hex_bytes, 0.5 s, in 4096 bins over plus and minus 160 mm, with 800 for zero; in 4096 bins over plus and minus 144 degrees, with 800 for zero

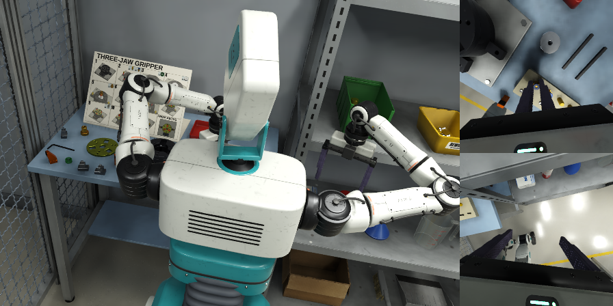R 448 787 997, 0 100 0, 88 0 -47, 128. L 52 932 1205, 0 100 0, 79 -1 61, 16. Base. Camera 969, 7 58 81, 99 -12 0

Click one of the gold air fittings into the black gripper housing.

80080080080080080000081E7C76B4800800800FFB800800800
